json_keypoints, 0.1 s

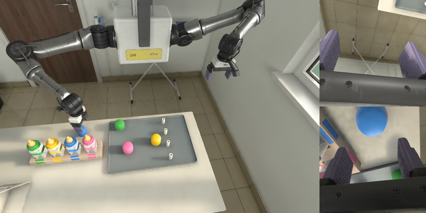R 377 -376 101, 0 0 -100, -98 20 0, 72. L 355 346 370, 0 0 -100, 0 -100 0, 94. Base. Camera 1008 -81 940, -64 14 -76, 15 99 5
{"right": {"points": [376.7, -375.5, 221.3, 421.7, -385.0, 101.3, 331.9, -366.9, 101.2]}, "left": {"points": [355.3, 346.4, 489.8, 355.5, 289.5, 369.8, 355.3, 403.5, 369.8]}, "base": [0.0, 0.0, 0.000]}

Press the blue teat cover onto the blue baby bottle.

{"right": {"points": [374.5, -375.0, 197.6, 420.2, -382.8, 77.9, 330.0, -366.6, 77.4]}, "left": {"points": [355.2, 346.4, 489.7, 355.4, 289.4, 369.7, 355.2, 403.4, 369.7]}}
